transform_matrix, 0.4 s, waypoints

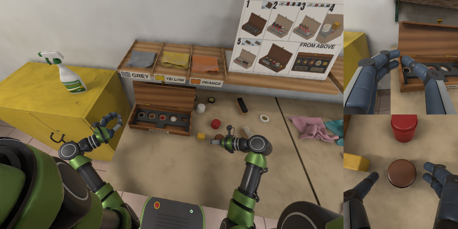R 483 -206 833, 55 15 -82, 26 -97 0, 85, tips 0 -52 146, 12 51 147, -12 51 147. L 467 348 966, 99 -14 -9, -14 -99 0, 4, tips 0 11 145, 12 -10 146, -12 -10 147. Base. Camera 105 11 1531, 59 9 -80, 14 -99 0
right matrix: 0.793 0.259 0.552 0.483 0.212 -0.966 0.149 -0.206 0.571 -0.001 -0.821 0.833; gripper: 0.085; thumb: 0.000 -0.052 0.146; index: 0.012 0.051 0.147; middle: -0.012 0.051 0.147
left matrix: 0.084 -0.141 0.986 0.467 -0.014 -0.990 -0.140 0.348 0.996 -0.002 -0.085 0.966; gripper: 0.004; thumb: 0.000 0.011 0.145; index: 0.012 -0.010 0.146; middle: -0.012 -0.010 0.147
base: 0.000 0.000 0.000

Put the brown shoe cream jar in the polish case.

right matrix: 0.793 0.258 0.551 0.485 0.212 -0.966 0.148 -0.208 0.571 0.000 -0.821 0.833; gripper: 0.078; thumb: 0.000 -0.048 0.146; index: 0.012 0.047 0.147; middle: -0.012 0.047 0.147
left matrix: 0.084 -0.141 0.986 0.467 -0.014 -0.990 -0.140 0.347 0.996 -0.002 -0.085 0.967; middle: -0.012 -0.010 0.146
